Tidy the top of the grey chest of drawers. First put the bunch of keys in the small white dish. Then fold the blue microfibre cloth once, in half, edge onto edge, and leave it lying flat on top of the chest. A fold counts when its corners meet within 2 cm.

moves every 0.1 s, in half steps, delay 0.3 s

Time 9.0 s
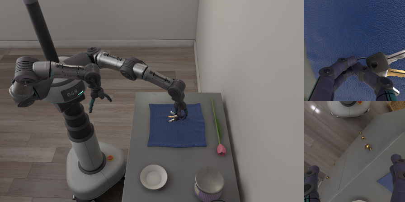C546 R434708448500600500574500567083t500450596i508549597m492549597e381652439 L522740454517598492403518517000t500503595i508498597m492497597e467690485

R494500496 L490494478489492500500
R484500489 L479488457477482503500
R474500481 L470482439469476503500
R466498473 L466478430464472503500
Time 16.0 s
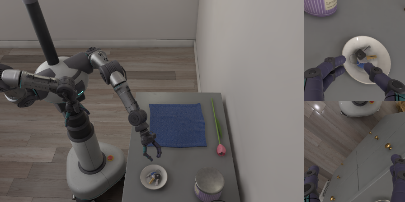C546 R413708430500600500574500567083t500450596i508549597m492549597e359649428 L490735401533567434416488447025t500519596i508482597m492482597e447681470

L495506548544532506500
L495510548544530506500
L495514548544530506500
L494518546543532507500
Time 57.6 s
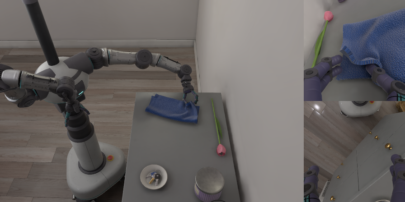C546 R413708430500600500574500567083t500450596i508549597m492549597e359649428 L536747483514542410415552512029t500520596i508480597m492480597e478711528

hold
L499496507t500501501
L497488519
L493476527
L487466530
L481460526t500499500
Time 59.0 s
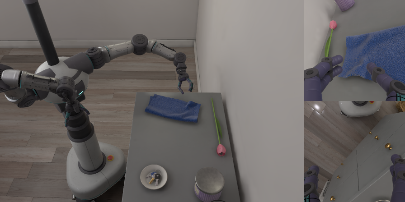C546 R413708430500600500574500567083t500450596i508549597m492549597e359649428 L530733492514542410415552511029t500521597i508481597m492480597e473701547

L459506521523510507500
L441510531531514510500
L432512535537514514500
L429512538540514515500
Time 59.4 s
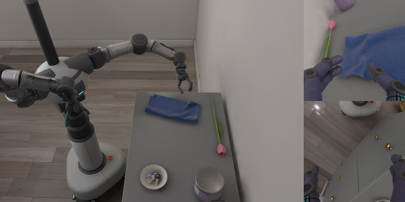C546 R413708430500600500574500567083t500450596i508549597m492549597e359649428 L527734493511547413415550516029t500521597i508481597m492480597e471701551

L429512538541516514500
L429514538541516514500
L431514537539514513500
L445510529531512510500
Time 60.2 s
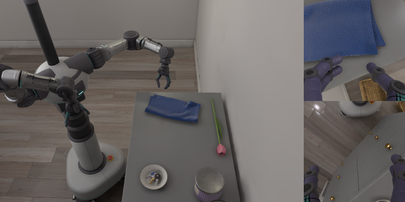C546 R412708431500600500574500567083t500450596i508549597m492549597e359649428 L499739508484584449415515551029t500521597i508481597m492481597e461705563

hold
hold
hold
L499500498
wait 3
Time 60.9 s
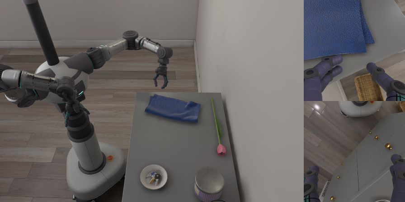C546 R413708430500600500574500567083t500450596i508549597m492549597e359649428 L498740509482585451416513553029t500521597i508481597m492481597e461705563

L497506493501504502500
L493514485501506502500
L492520477500506500500
L490524474500508500500
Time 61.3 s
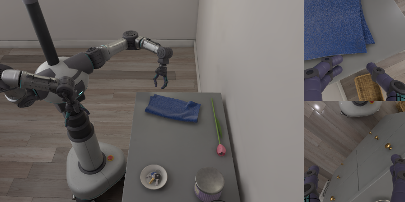C546 R412708431500600500574500567083t500450596i508549597m492549597e359649428 L497741508481585452416512554029t500521597i508481597m492481597e461705563

L492528477501508502500
L494530483
L495526489498502501500
L498520495
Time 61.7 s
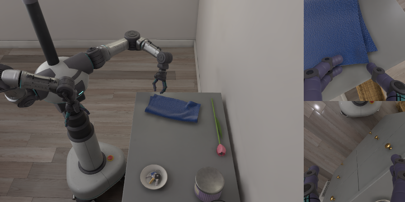C546 R413708430500600500574500567083t500450596i508549597m492549597e359649428 L496746504478585453419511558029t500521597i508481597m492481597e463704560

L499510498
hold
hold
Lt500497500i500502500m500502500
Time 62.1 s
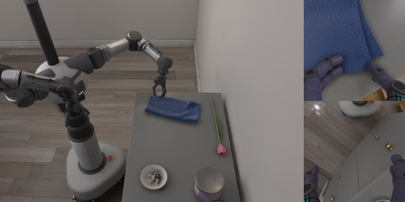C546 R412708430500600500574500567083t500450596i508549597m492549597e359649428 L495750502477585452420511559029t500520596i508481597m492481597e464703559

L499502498t500494500i500505500m500505500
Li500505500
Lt500494500i500505500m500505500
Lt500494500i500505500m500505500
Lt500494500i500505500m500505500
L500504500t500494500i500505500m500506500
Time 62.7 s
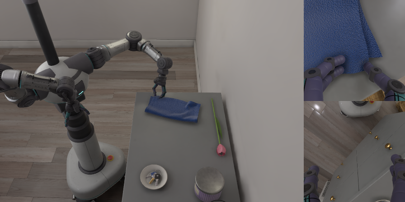C546 R412708430500600500574500567083t500450596i508549597m492549597e359649428 L495750502477585452420511559020t500515596i508485597m492483597e465703559

Lt500494500i500505500m500506500
L498502501t500494500i500506500
Lt500494500i500506500m500501500
L498504501t500494499i500506499
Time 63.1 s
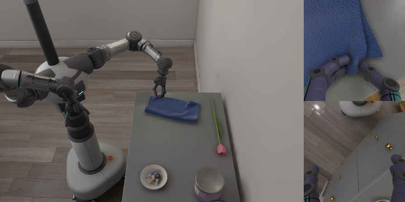C546 R412708430500600500574500567083t500450596i508549597m492549597e359649428 L495750502477585452420512559010t500509596i508490597m492486597e465703559

Lt500493499i500507499
Lt500493499i500508499
Lt500498499
Lt500485491i500514493m500511496
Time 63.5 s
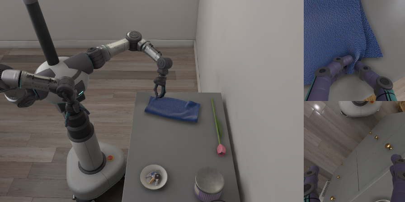C546 R412708430500600500574500567083t500450596i508549597m492549597e359649428 L495750502477585452420512559004t500504598i508492599m492486597e464703559

Lt500473479i500524485m500521490
Lt500468469i500529478m500528485
Lm500524487
hold
Lt500470471m500521488
Li500529480
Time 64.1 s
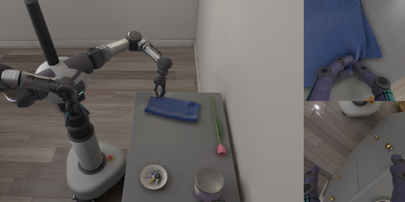C546 R412708430500600500574500567083t500450596i508549597m492549597e359649428 L495750502477585452420512559000t500502596i508494598m492492595e465703559

hold
L498494496
L496484491
L495476485
L494472481
L492476477
L493484479
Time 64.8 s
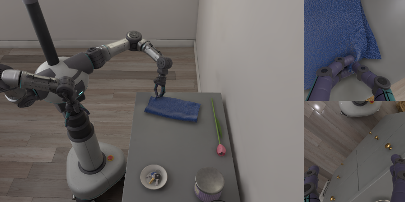C546 R413708430500600500574500567083t500450596i508549597m492549597e359649428 L494747500477585453420511559000t500501596i508494598m492493595e465703559

L497502493
L500520509
L502522514
L500516511
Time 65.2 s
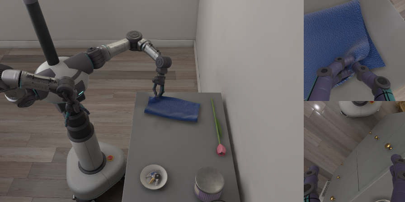C546 R413708430500600500574500567083t500450596i508549597m492549597e359649428 L493744496477585453420511559000t500501596i508494598m492493595e466702558

L500508504
hold
hold
L498490495
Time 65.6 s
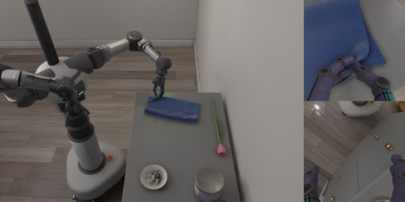C546 R413708430500600500574500567083t500450596i508549597m492549597e359649428 L493748498477585453420511559000t500501596i508494598m492493595e465703558

L496480486
L494470481
L494466476
L494468472
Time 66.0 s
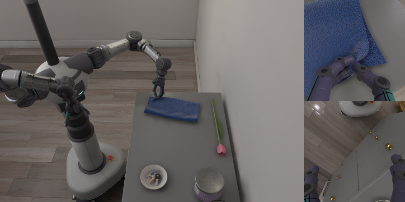C546 R413708430500600500574500567083t500450596i508549597m492549597e359649428 L493747498477585452420511559000t500501596i508494598m492493595e465703558

L493474470
L492486477
L493500490
L497514508
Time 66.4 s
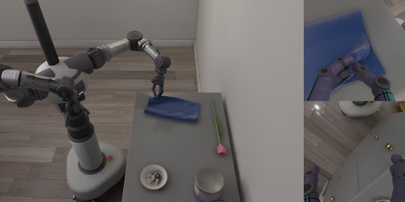C546 R413708430500600500574500567083t500450596i508549597m492549597e359649428 L492740492477585453420511559000t500501596i508494598m492493595e467701556

L499526522
L500532529
L500532529
L502526523
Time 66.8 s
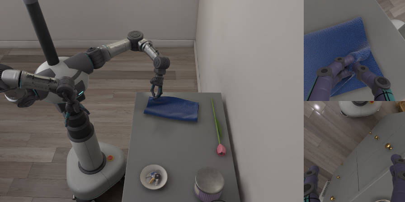C546 R413708430500600500574500567083t500450596i508549597m492549597e359649428 L491742492477585452420511559000t500501596i508494598m492493595e467702556

L500518515
L500508509
hold
L500500500
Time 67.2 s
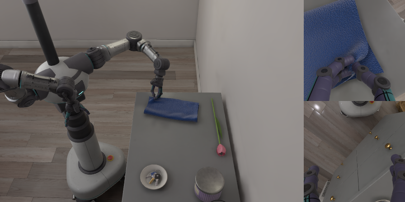C546 R413708430500600500574500567083t500450596i508549597m492549597e359649428 L491748497477585452420511559000t500501596i508494598m492493595e465703559

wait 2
Lt500471472i500528480
Lt500479482i500520487m500514493
Lt500498495i500502496m500500499
Lt500516500i500489499m500489502
Lt500519500i500486499m500487502
Lt500520501i500485500m500487502
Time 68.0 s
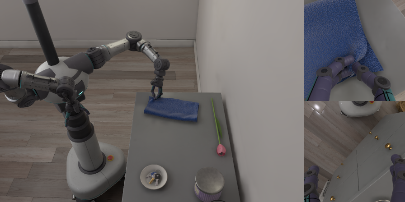C546 R413708430500600500574500567083t500450596i508549597m492549597e359649428 L491748497477585452420511559000t500502596i508494598m492493595e465703559

Lt500509500i500493500m500494500
Lt500502500i500498500m500499500
Lt500498500
hold
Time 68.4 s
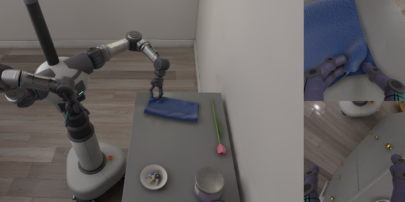C546 R413708430500600500574500567083t500450596i508549597m492549597e359649428 L491748497477585453420511559029t500521596i508481597m492481597e465703559

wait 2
L501498502
L504486509
L507470516
L511460526
L515456533
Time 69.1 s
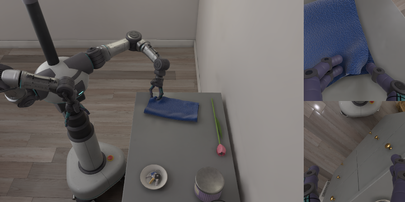C546 R413708430500600500574500567083t500450596i508549597m492549597e359649428 L491748498477585453420511559028t500520596i508480597m492481597e464704560

L513464529
L509474520
L504486509
hold
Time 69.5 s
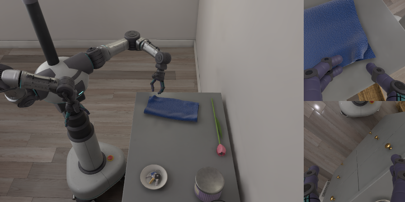C546 R413708430500600500574500567083t500450596i508549597m492549597e359649428 L494740504477585452420512559028t500520596i508480597m492481597e462704562

hold
L499502498497516488500
L496504495492532477500
L492506492489546470500
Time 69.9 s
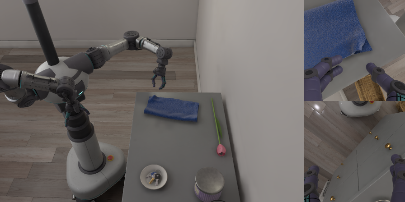C546 R413708430500600500574500567083t500450596i508549597m492549597e359649428 L495737505477585452420511559028t500520596i508480597m492481597e462704562

L492508492488554464500
L492510492487556462500
L491510491486558463500
L491508491485558461500
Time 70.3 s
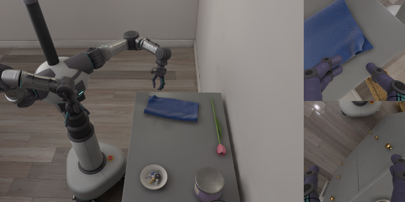C546 R413708430500600500574500567083t500450596i508549597m492549597e359649428 L494738504480586453441528576028t500520596i508480597m492481597e461705562

L491510491485556461500
L493518490489550465500
L494528487491542471500
L494530487494528481500
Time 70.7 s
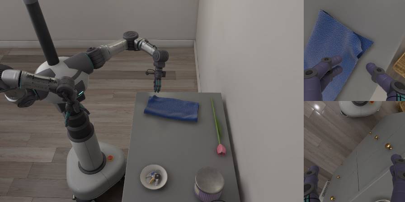C546 R413708430500600500574500567083t500450596i508549597m492549597e359649428 L492741502485586451488547587028t500520596i508480597m492481597e460706564

L496524491496514491500
L498512495498506496500
hold
L498500501
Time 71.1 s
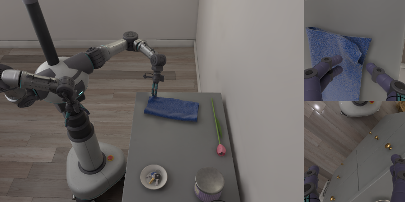C546 R413708430500600500574500567083t500450596i508549597m492549597e359649428 L491746500487586450520552583028t500520596i508480597m492481597e460706563

hold
L500500500
L499500492
L495498485499498503500
L493498484
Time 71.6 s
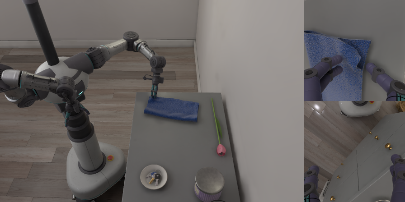C546 R413708430500600500574500567083t500450596i508549597m492549597e359649428 L491747499487586450522552583028t500520596i508480597m492481597e460706563

L493500485
L495500489
L495498494
L493496499
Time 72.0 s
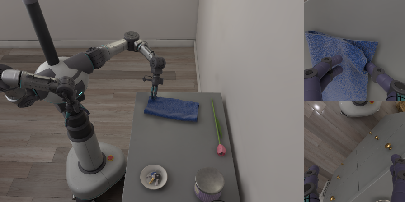C546 R413708430500600500574500567083t500450596i508549597m492549597e359649428 L490747497487585449520552583028t500520596i508480597m492481597e462706562

L490496502
L488498503
L485498505
L484498507
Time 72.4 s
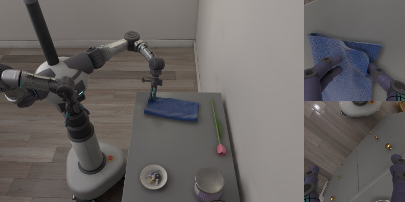C546 R413708430500600500574500567083t500450596i508549597m492549597e359649428 L488747495487585449520552583028t500520596i508480597m492481597e461706562

L484500507
L484500507
L482498508
L480498509
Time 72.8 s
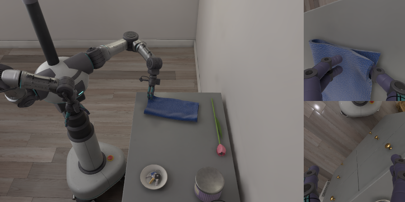C546 R413708430500600500574500567083t500450596i508549597m492549597e359649428 L485747497487585449520552583028t500520596i508480597m492481597e459707564

L481500511
L482498513
L482492514
L487482515
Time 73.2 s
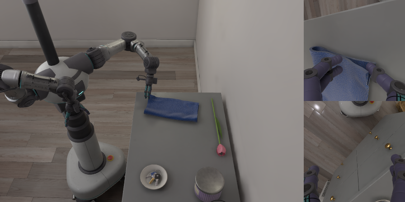C546 R413708430500600500574500567083t500450596i508549597m492549597e359649428 L481747499487585449520552583028t500520596i508480597m492481597e456709567

L491472515
L497470512
L500472509
L500482504
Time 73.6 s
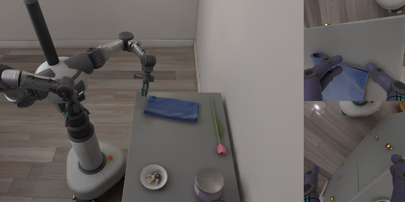C546 R412708430500600500574500567083t500450596i508549597m492549597e359649428 L478744502487585449520552583028t500520596i508480597m492481597e452710569

L501494502
hold
hold
L505478511t500502500i500499500m500498500
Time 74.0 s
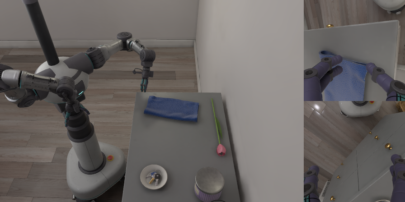C546 R413708430500600500574500567083t500450596i508549597m492549597e359649428 L478739503487585449521552583028t500520596i508480597m492481597e451710570

L512454521t500505500i500495500m500494500
L518434529t500509500i500492500m500491500
L519422533t500511500i500489500m500489500
L521418537t500512500i500488500m500488500
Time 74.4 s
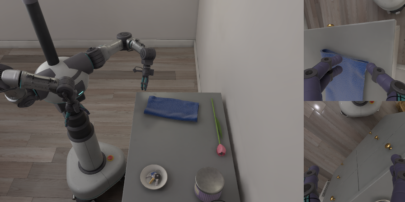C546 R413708430500600500574500567083t500450596i508549597m492549597e359649428 L479735505487585449520552583031t500522596i508479597m492479597e451710570

L520422535t500512500i500488500m500488500
L517438528t500512500i500488500m500488500
L511456519t500511500i500488500m500488500
L505476511t500510500i500488500m500488500
